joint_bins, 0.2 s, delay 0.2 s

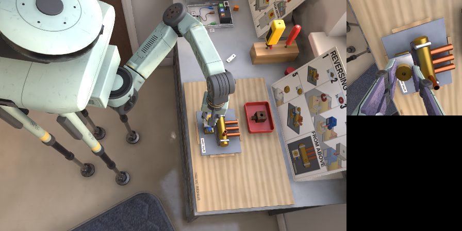R joints -64 107 63 122 61 102 28, 580 -13 105, 1 0 -100, 100 -5 1, 28. Torso joints 559. Base. Camera 510 -438 1053, -7 39 -92, 98 17 0

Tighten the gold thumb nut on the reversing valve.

126 131 129 128 127 125 160 45 128 128 128 128
